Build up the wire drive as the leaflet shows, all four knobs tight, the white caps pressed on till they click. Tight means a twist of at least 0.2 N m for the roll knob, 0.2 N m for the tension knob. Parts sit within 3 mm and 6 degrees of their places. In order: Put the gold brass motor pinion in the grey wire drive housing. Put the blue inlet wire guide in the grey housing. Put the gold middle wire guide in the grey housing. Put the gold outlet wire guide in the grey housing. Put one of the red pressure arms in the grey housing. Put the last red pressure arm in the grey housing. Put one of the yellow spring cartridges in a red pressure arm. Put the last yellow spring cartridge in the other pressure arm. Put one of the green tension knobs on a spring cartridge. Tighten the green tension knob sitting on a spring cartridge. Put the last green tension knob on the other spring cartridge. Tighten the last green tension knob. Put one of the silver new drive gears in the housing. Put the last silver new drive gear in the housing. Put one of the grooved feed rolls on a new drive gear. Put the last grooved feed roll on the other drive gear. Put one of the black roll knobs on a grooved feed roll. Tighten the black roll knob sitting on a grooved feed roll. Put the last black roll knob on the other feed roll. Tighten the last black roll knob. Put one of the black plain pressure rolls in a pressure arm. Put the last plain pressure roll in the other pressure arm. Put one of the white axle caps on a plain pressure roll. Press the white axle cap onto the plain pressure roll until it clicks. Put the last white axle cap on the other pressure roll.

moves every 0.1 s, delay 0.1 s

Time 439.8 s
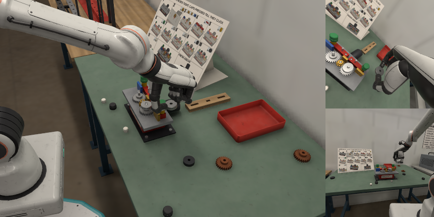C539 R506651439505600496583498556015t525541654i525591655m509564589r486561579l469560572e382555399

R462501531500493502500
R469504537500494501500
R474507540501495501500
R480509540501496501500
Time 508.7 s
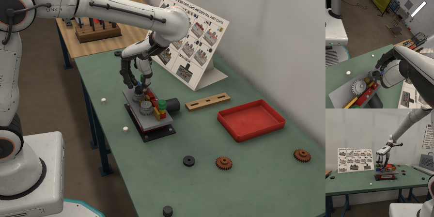C539 R479655473502600502421500561027t521542677i534591678m509591678r486557594l470556584e420560414

Rm500499500r500500501
hold
R499500499
hold
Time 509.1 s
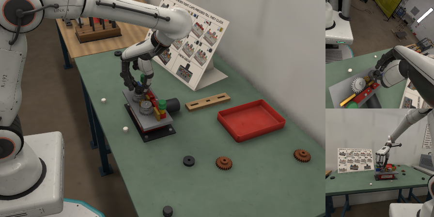C539 R480656473501600501416500554025t521543677i534589678m509590678r486557594l469555585e422561416

Ri500494500m500495500
R499500499500499500500
Ri500493500m500495500
R499499499500500500500i500493500m500495500
Ri500499500m500495500
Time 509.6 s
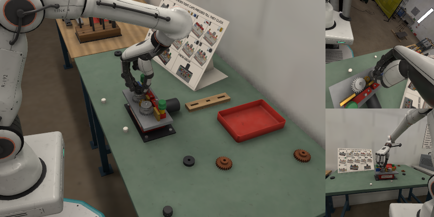C539 R479656473501600501416500554019t521543677i534583679m509584678r486557594l469555585e422562416

Rt500504499i499497499m500499499
Rt501508498i499496498m500499498r500500498l501500498
Rt501509498r500500496l501501496
R499500499500504500500t501508498m500497499r500500496
R499499499500512500500r500500496l501501496
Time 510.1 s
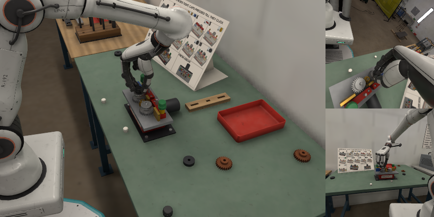C539 R479656473501600501416500554017t521544677i534582679m509584678r486557592l470556583e422562416

R499499499500521500500i499495498r500500496l501501497
R499499499501530500500t502509498r500500496l500501497
R499499499501535499500m500496498r500501496l500500497
R499499499501539499500t502510498r500501496l500501497
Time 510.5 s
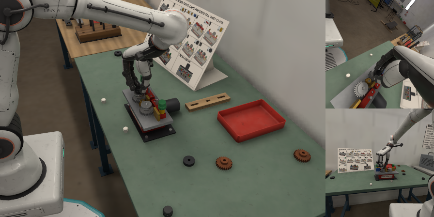C539 R480656473500600500436500576017t520544677i534581678m509584678r486557587l470557578e416559412

R499499499501541499500r500501496l500501497
R499498499501541498500t503510498r499501496l500501497
R499499499501540498500
R502499499501538498500t506510498r499502498l500501498
